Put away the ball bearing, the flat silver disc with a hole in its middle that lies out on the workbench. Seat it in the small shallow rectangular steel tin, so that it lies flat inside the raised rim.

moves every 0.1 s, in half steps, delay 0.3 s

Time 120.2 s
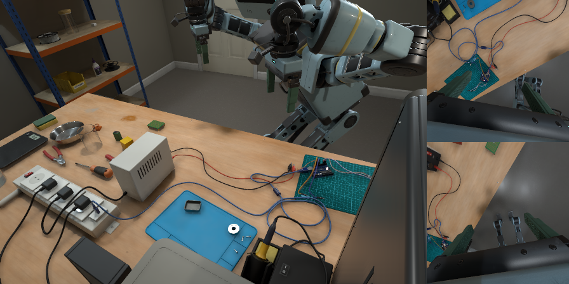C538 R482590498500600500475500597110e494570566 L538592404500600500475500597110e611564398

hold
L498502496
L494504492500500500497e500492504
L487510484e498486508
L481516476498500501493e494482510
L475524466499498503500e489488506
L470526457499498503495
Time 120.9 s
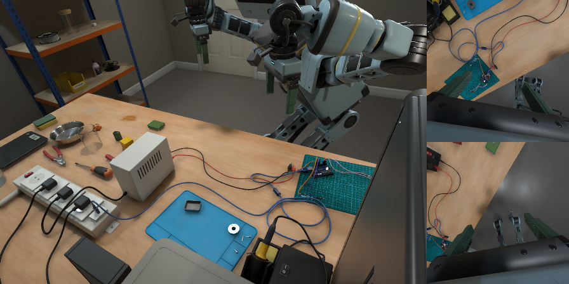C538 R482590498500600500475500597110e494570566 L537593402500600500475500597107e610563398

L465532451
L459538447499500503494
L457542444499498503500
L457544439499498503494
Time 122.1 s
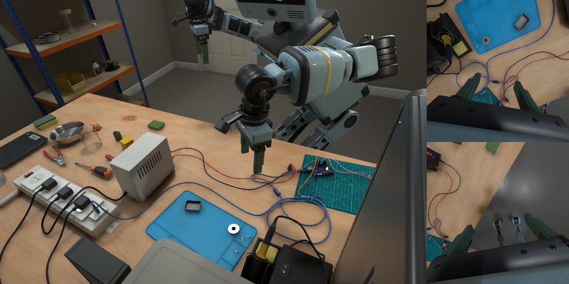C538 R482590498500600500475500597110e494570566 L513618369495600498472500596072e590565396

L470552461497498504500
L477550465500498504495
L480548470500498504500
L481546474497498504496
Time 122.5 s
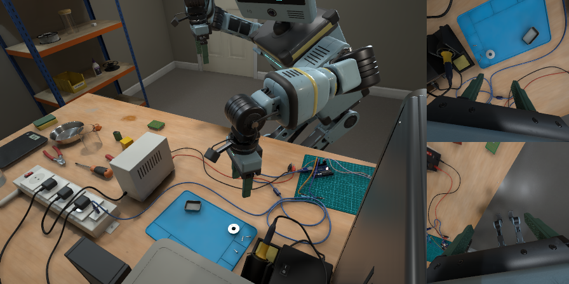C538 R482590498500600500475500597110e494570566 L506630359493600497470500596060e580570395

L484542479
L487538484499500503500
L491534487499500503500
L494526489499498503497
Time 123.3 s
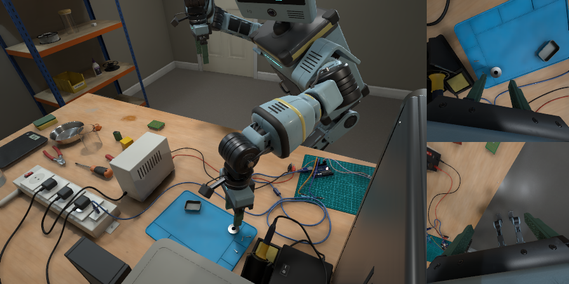C538 R482590498500600500475500597110e494570566 L500647350489599496468500595048e570580394

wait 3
L500502500
L500506500
L502512499
L502516499500500500497
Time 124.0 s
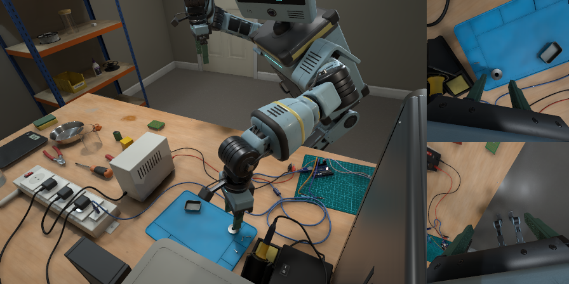C538 R482590498500600500475500597110e494570566 L499649349489599496468500595048e569582394

L499518498
L499520498
L497522499
L497524499
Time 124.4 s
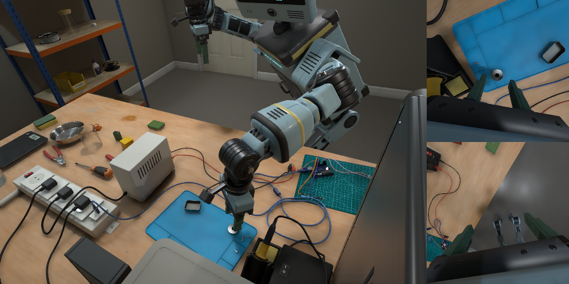C538 R482590498500600500475500597110e494570566 L499651349489599496468500595045e569582393

L499522498
L500522500500500500497
L500520500
L499516498
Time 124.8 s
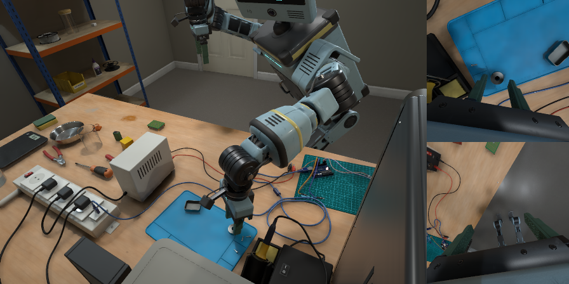C538 R482590498500600500475500597110e494570566 L499656349489599496468500595045e568585393

L499512498
L500508500
hold
hold
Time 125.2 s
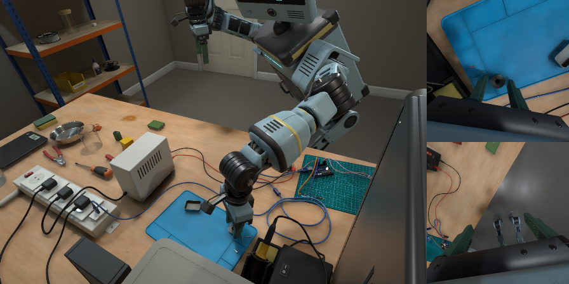C538 R482590498500600500475500597110e494570566 L499659349489599496468500595042e567587393

hold
L500502500500500500496
L499504498
L499504498500500500495
hold
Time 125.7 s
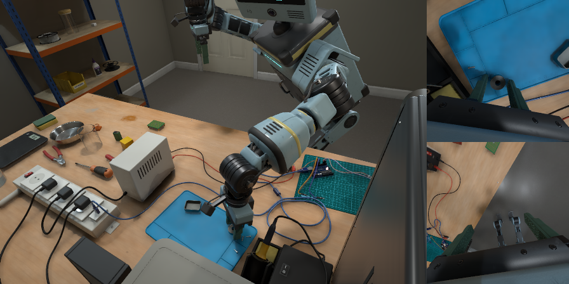C538 R482590498500600500475500597110e494570566 L499661349489599496468500595042e567587393

L499502503500500500495
hold
L498502501500500500495
L500502500
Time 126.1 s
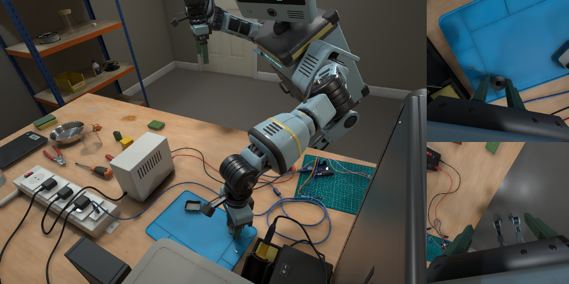C538 R482590498500600500475500597110e494570566 L499661349489599496468500595033e567587393

hold
hold
hold
L500500500
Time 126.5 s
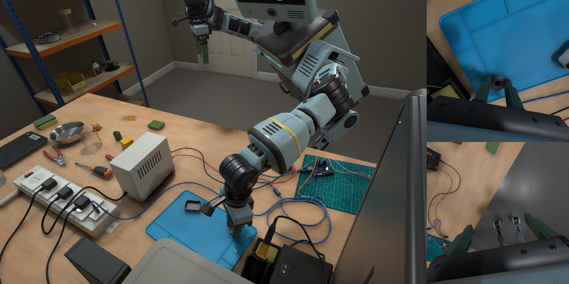C538 R482590498500600500475500597110e494570566 L499661349489599496468501595029e567587393

L499498503
L499492503
L498486501
L496484502500502500500
L491482505500504500500
L488480507500506500500
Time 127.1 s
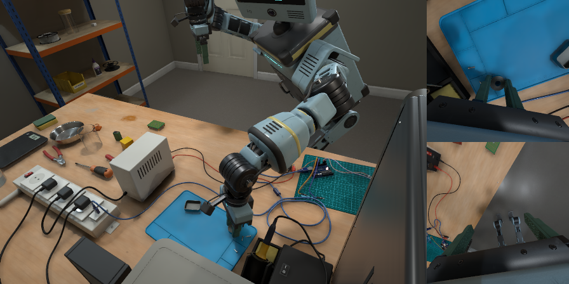C538 R482591498500600500475500597110e494570566 L499661349489599496468500595029e567587393

L483480511500506500500
L481482515500508500500
L476484519500512500500
L471486522500514500500
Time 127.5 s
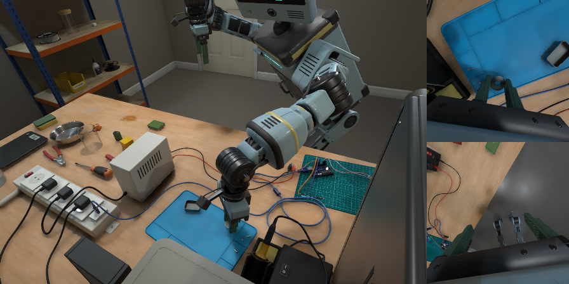C538 R482590498500600500475500597110e494570566 L497656350488599496471500596029e566585394

L467488524500516500500
L462490527500516500500
L457492530500518500500
L457496530500518500500
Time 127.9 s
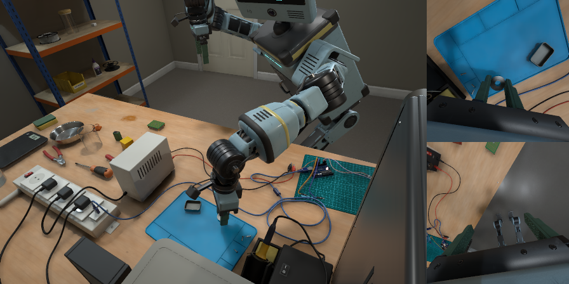C538 R482590498500600500475500597110e494570566 L492653354488599497479500598029e563584395

L460498530500518500500
L461500530501518502500
L461500530501518502500
L466502525500516500500
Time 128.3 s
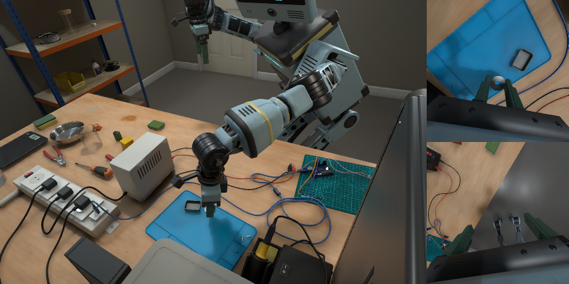C538 R482590498500600500475500597110e494570566 L482651361488599499494500600029e555585399

L468504521500514500500
L474506519500512500500
L478508514498510501500
L481508512498508501500
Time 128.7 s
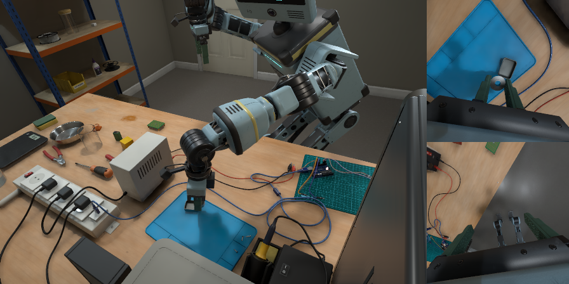C538 R482590498500600500475500597110e494570566 L474652367488599501507500600029e548587403

L487508509500506500500
L490508507500504500500
L494506506500502500500
L496504505500502500500
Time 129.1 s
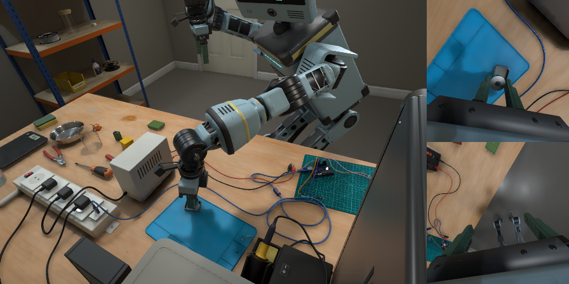C538 R482590498500600500475500597110e494570566 L470653370488599501513500599029e544590406

L499504503
hold
L500500500
hold
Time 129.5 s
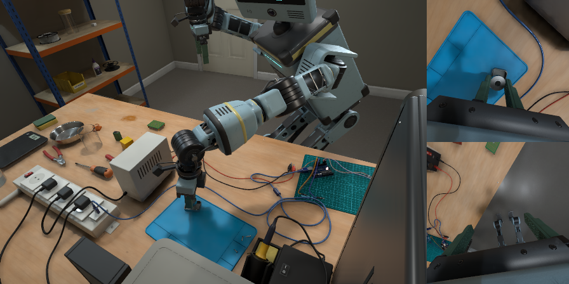C538 R482590498500600500475500597110e494570566 L468655371488599502516500599029e542591407

hold
L500502500
L501504502
L501506502
L503508501
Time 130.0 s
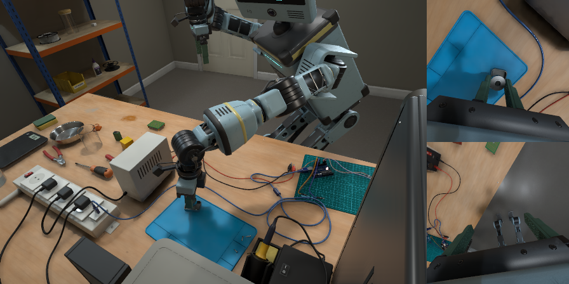C538 R482590498500600500475500597110e494570566 L468655371488599502515500599029e542591407

L503508501
L503506501
hold
hold
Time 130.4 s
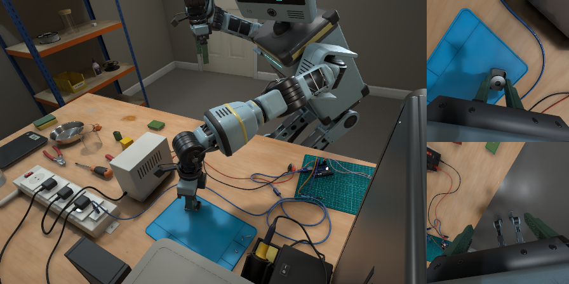C538 R482590498500600500475500597110e494570566 L468657372488599502516500599029e543591407

hold
L501500497
L501502497
L502502499
L502500499
L501500497
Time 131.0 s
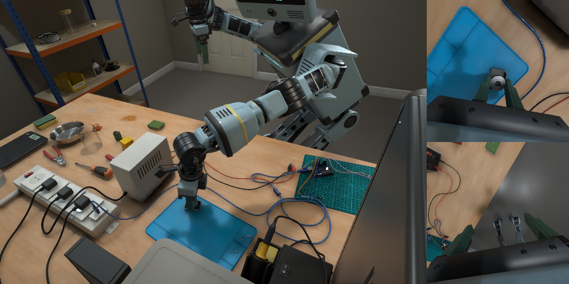C538 R482590498500600500475500597110e494570566 L469657371488599502516500599029e543591406

hold
hold
hold
hold
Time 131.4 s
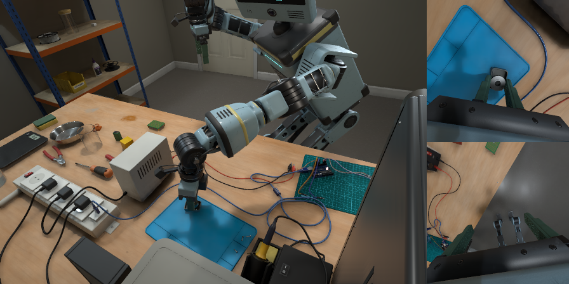C538 R482590498500600500475500597110e494570566 L469657371488599502515500599029e543592406

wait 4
L499498503
hold
L500500500
hold
hold
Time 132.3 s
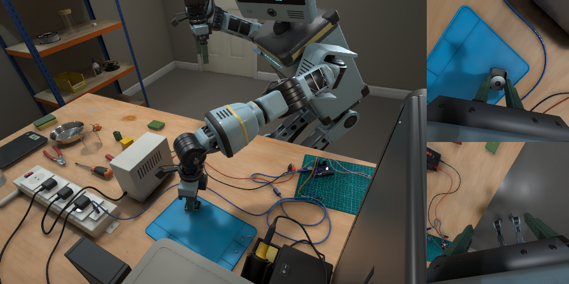C538 R482590498500600500475500597110e494570566 L469657371488599502516500599029e543592406

hold
hold
L500502500
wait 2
L500500500
L502502499
hold
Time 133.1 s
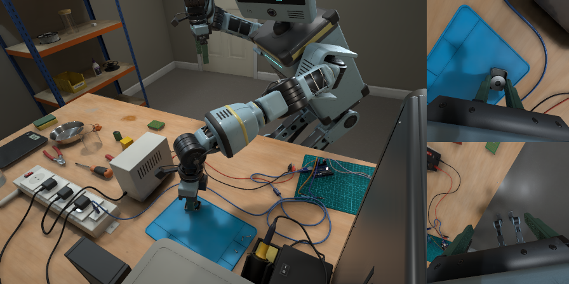C538 R482590498500600500475500597110e494570566 L469658371488599502516500599029e543592406

hold
hold
L500500500
L500502500
hold
L500502500
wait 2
